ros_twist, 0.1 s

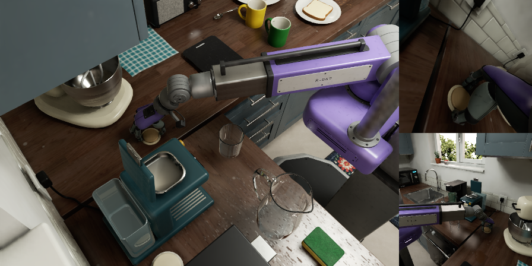R 426 607 18, 8 -4 -100, 42 91 0, 57, tips 16 8 123, 24 79 123, 6 79 123, -8 28 69, -16 30 60. Camera -155 865 952, 43 -35 -83, -63 -77 0

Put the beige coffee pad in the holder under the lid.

twist: {linear: {x: 0.005, y: 0.007, z: 0.011}, angular: {x: 0.00, y: 0.00, z: 0.00}}
gripper: {position: 0.037}
thumb: {thumb_x: 0.000, thumb_y: 0.000, thumb_z: 0.000}
index: {index_x: 0.000, index_y: 0.000, index_z: 0.000}
middle: {middle_x: 0.000, middle_y: 0.000, middle_z: 0.000}
ring: {ring_x: 0.000, ring_y: 0.000, ring_z: 0.000}
little: {little_x: 0.000, little_y: 0.000, little_z: 0.000}
